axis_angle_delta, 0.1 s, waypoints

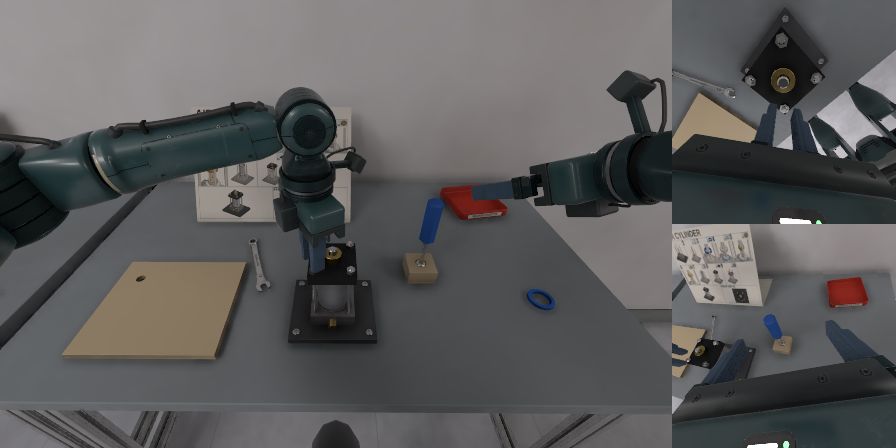R 483 -257 280, 77 28 -57, 34 -94 0, 110. L 441 35 176, 0 0 -100, -87 -49 0, 21. Base. Head 0 38. Camera 116 0 495, 79 0 -62, 0 -100 0

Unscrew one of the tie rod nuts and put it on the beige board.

right position: 0.0 0.0 0.1; rotation: 0.75 -0.65 -0.14 0.2
left position: 0.0 0.0 -1.7; rotation: 0.05 -0.11 0.99 1.0
base: -0.1 0.0 0.0
head: 0.1 -0.1
